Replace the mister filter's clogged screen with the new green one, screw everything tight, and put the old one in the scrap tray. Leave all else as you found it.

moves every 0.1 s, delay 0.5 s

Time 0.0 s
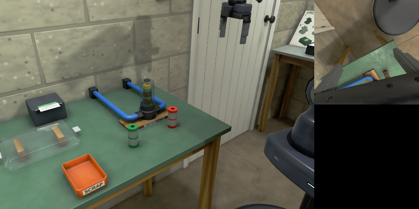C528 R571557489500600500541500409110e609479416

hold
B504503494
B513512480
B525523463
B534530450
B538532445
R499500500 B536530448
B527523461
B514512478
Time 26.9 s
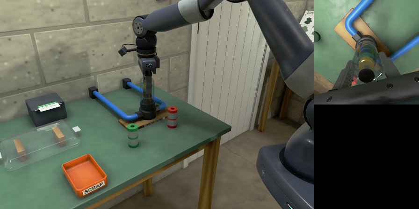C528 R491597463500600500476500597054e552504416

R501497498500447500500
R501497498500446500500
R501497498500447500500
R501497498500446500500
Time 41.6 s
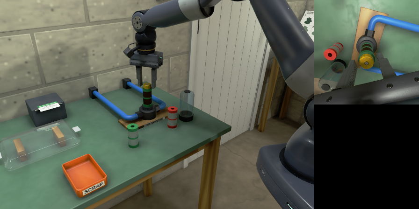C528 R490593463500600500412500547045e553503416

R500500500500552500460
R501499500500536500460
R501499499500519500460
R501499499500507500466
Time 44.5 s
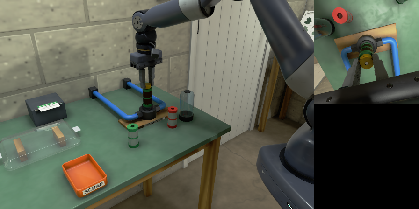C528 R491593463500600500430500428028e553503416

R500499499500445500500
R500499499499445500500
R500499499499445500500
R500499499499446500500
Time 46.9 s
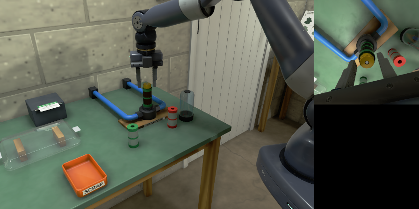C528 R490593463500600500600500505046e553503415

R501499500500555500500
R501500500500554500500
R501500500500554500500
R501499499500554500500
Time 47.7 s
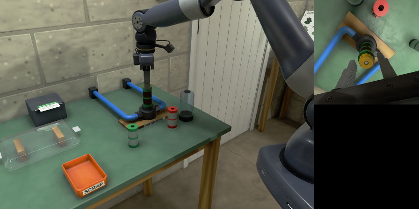C528 R490593463500600500499500400046e553503415

R501499500500555500500
R501500500500554500500
R501499500500554500500
R501499500500554501500
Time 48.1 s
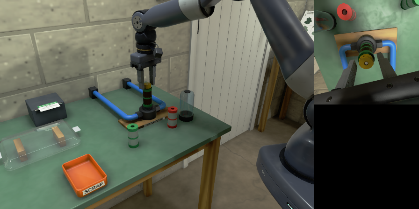C528 R490593463500600500426500432046e553503415

R501499500501554500500
R500499499500554500500
R500499499500554500500
R501499500500554500500
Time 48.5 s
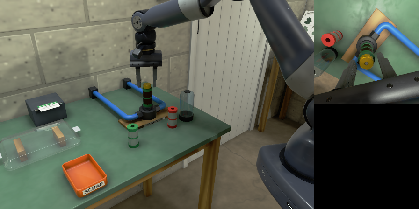C528 R490593463500600500400501508046e553503416

R501499500500554500500
R501499500500554500500
R501499500501551500460
R501500500501537500460
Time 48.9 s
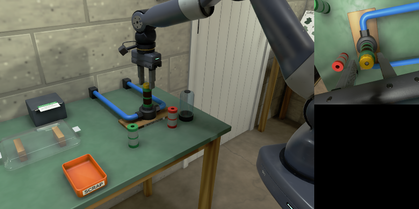C528 R490593463500600500437500578046e553503416

R500500499500520500460
R500500499500508500467
hold
hold
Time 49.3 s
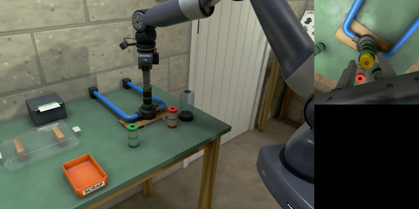C528 R490593463500600500512500599046e553503416

hold
hold
R500499499500483500500
R500499499500466500500
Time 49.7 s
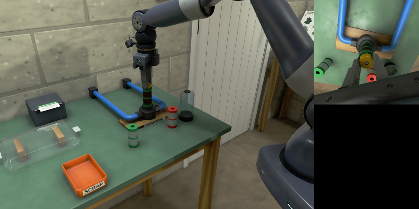C528 R490593463500600500539500592028e553503416

R500499499500455500500
R500499499500449500500
R500499499500446500500
R500499499500445500500
R500499498500445500500
R500499498500445500500
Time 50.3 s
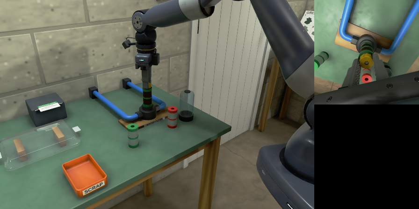C528 R490593463500600500516500599028e553503416

R500499499500444500500
R500499499500444500500
R500499499500445500500
R500499499500446500500
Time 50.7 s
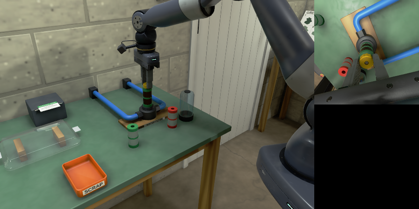C528 R490593463500600500441500581028e553503416

R500499499500445500500
R500499499500445500500
R500499499500444500500
R500500499500445500500
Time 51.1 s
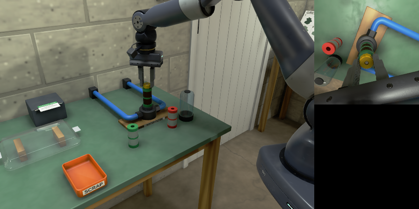C528 R490593463500600500401500512028e553503415

R500500499500446500500
R500500499500445500500
R500500499500445500500
R500500499500445500500
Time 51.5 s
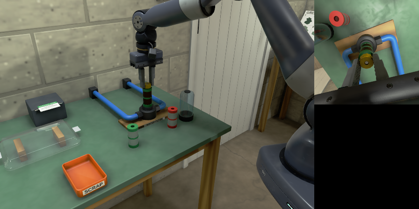C528 R490593463500600500423500436028e553503415

R500500499500446500500
R500500499500445500500
R501500499500445500500
R501500499500445500500
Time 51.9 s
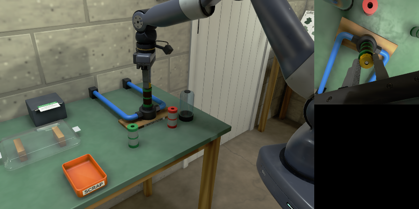C528 R490593463500600500494500400028e553503416

R501500499500445500500
R501499499500445500500
R501499499500446500500
R500499499500448500500
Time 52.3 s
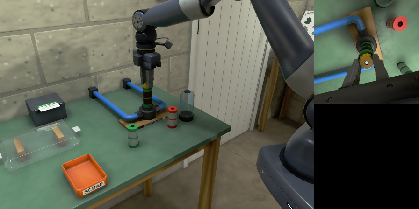C528 R491593463500600500569500428028e553503416

R500499499500456500500
R500499500500466500500
R500499500500482500500
hold
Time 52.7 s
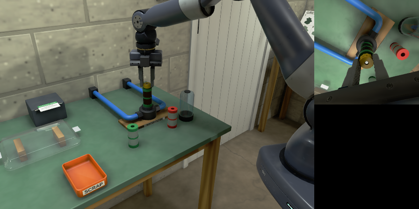C528 R491593463500600500600500502028e553503416

hold
R500500499500503500517
R500500499500509500500
R500500499500526500500
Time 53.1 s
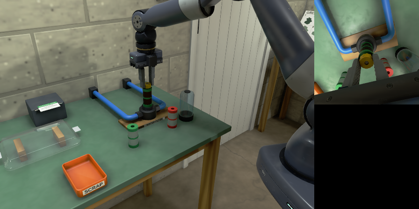C528 R490593463500600500578500563028e553503416

R501499500500544500500
R501499500500553500500
R501499500500554500500
R501499499501555500500
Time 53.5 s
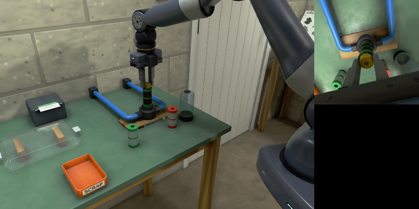C528 R490593463500600500575500566029e553503416

R501499499500555500500
R500499499500554500500
R501499501500554500500
R501499500500554500500
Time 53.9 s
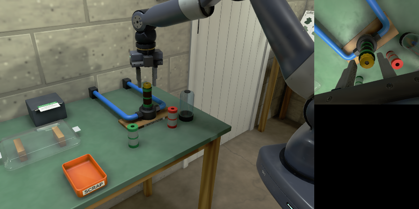C528 R490593463500600500599500515045e553503416

R501499500500555500500
R500500499500554500500
R500500499500555500500
R501499499500554500500
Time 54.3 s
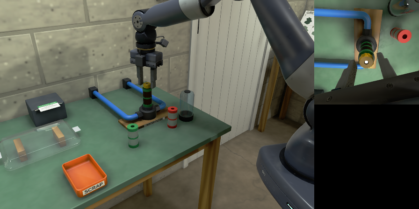C528 R490593463500600500579500438045e553503415

R501499500500554500500
R501499500500554500500
R501500500500554500500
R501499499500555500500
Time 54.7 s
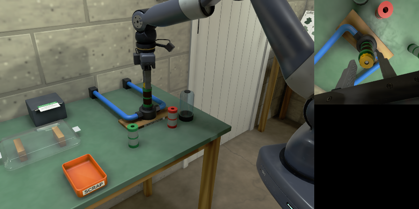C528 R490593463500600500509500400045e553503416

R501499499500555500500
R500499499500554500500
R500499500500553500500
R500500500500554500500
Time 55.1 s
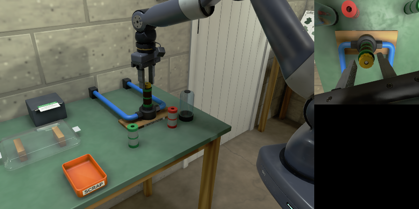C528 R490593463500600500434500425045e553503416

R501500499500554500500
R501499499501554500500
R501499500501554500500
R500500500500555501500
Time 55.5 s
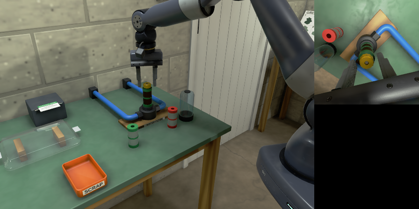C528 R490593463500600500400500497045e553503416

R500500500500554501500
R501499499500554500500
R501499499500551500460
R501499499500536500460
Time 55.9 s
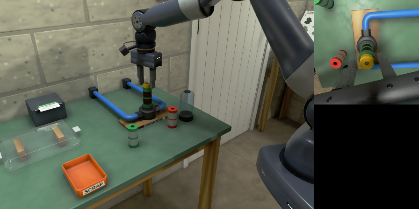C528 R490593463500600500429500571045e553503416

R501499500500519500460
R501499500500507500466
R500500499500502500500
hold
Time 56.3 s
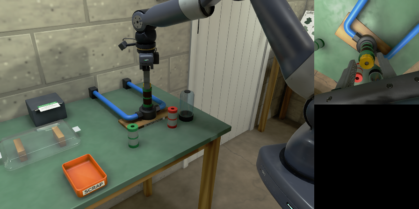C528 R490593463500600500504500600045e553503416

hold
hold
hold
R500499499500484500500
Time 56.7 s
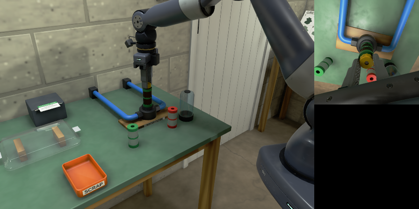C528 R490593463500600500538500592029e553503416

R500499499500467500500
R500499499500455500500
R500499499500449500500
R500499499500446500500
R500499499500445500500
R500499499500445500500
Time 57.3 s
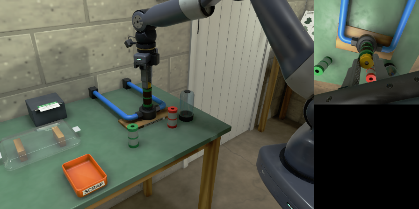C528 R490593463500600500530500595029e553503416

R500499499500445500500
R500499499500445500500
R500499499500445500500
R500499499500445500500
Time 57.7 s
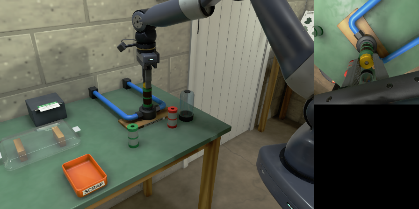C528 R490593463500600500460500591029e553503416

R500499499500444500500
R500499499500445500500
R500499499500445500500
R500499499500445500500
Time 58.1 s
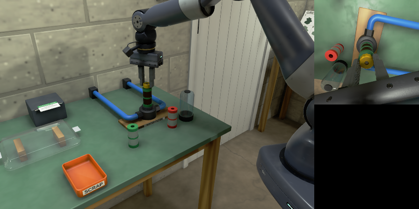C528 R490593463500600500405500532029e553503415

R500499499500445500500
R500499499500445500500
R500499499500445500500
R500499499500445500500
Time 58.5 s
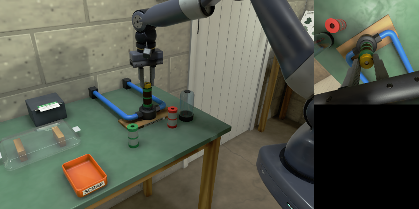C528 R490593463500600500412500453029e553503415

R500499499500445500500
R500500499500445500500
R500500499500444500500
R500499499500445500500
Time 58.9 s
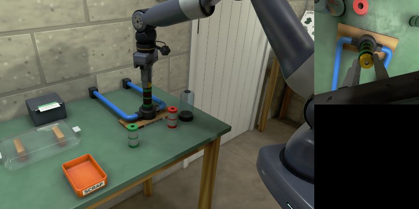C528 R491593463500600500474500403029e553503415

R500499499500445500500
R500499499500444500500
R500500499500445500500
R500500499500445500500
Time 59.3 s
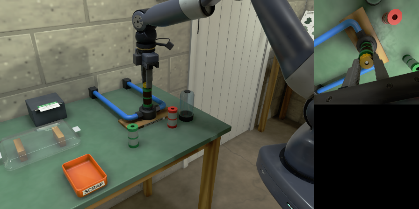C528 R491593463500600500553500415029e553502415

R500500499500447500500
R500499499500456500500
R500499499500466500500
R500499499500482500500
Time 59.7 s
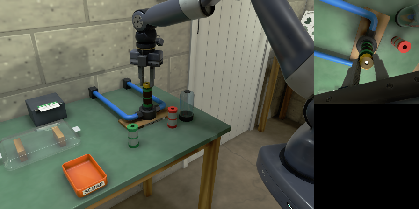C528 R491593463500600500598500481029e553503415

R500499499500493500500
hold
hold
R500499499500503500517
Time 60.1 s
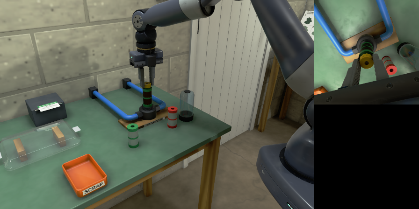C528 R490593463500600500584500554029e553503416

R500499499500509500500
R500499499500527500500
R501499499500545500500
R501499500500552500500
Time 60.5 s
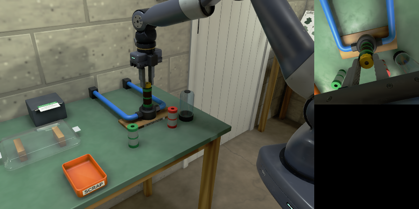C528 R490593463500600500574500567029e553503416

R501500500500554500500
R501500500500555500500
R501500500500555500500
R501499500500555500500
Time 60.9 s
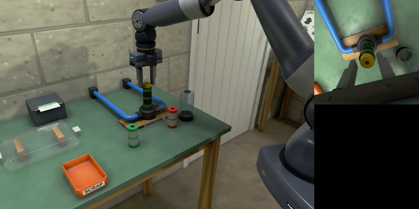C528 R490592463500600500586500552046e553503415

R501499499500554500500
R501499499500554500500
R500499500500554500500
R500499500500555500500
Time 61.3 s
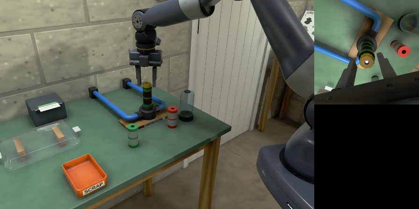C528 R490593463500600500597500475046e553503415

R501500499500554500500
R501500499500553500500
R500499499500554500500
R500499500500554500500
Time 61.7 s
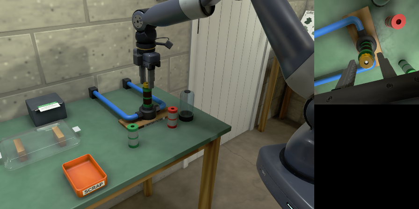C528 R490593463500600500548500412046e553502415

R501499500500555500500
R501500500500554500500
R501499499500554500500
R501499499500555500500
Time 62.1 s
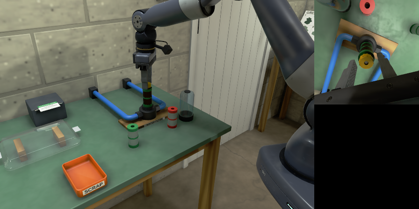C528 R490593463500600500469500405046e553503415

R501499499500554501500
R501500500500554501500
R501499500500554500500
R500499500500554500500
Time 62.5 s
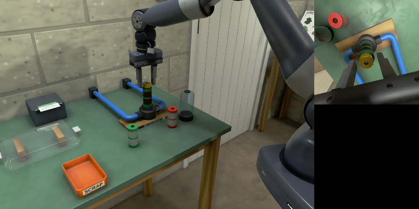C528 R490593463500600500410500457046e553503416

R500500499500555500500
R501500499500555500500
R501499500500554500500
R501499500500554500500
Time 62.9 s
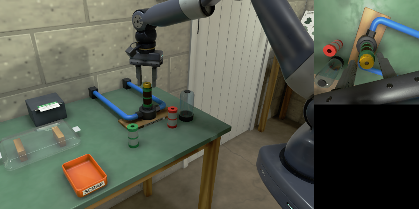C528 R490593463500600500407500537046e553502415

R501499499500552500460
R500499499500536500460
R500499499500519500460
R501500500500507500500
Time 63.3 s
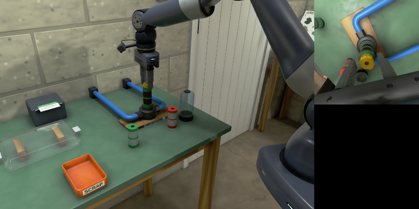C528 R490593463500600500464500593046e553503416

hold
R501500499500500500500
hold
hold
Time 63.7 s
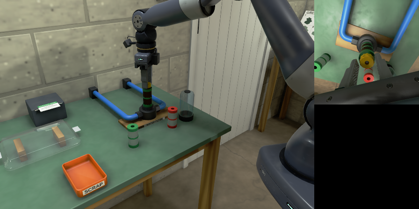C528 R490592463500600500533500595032e553503415

hold
R500500499500484500500
R500499498500467500500
R500499498500456500500
R500499499500449500500
R501499499500446500500
R501499499500445500500
